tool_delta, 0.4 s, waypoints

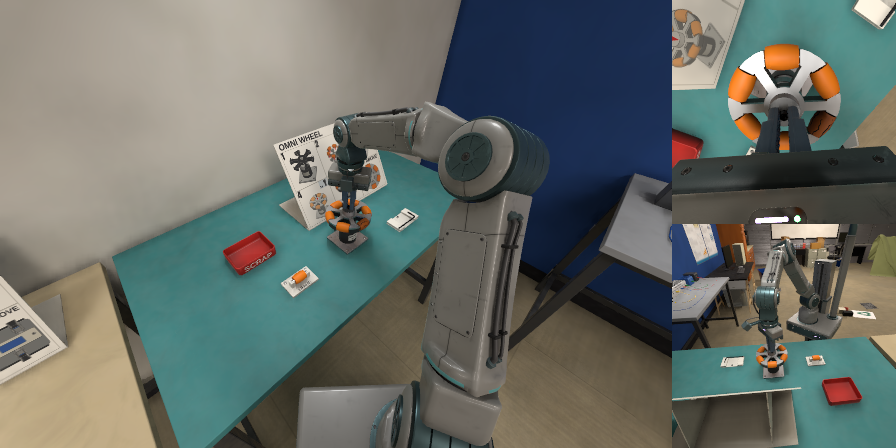R 38 472 592, 1 100 1, 97 0 -25, 9. Base. Head -2 43. Camera 621, 0 68 73, 100 0 0

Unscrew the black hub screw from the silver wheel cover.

R500499500500500501540 B500500500 E500500
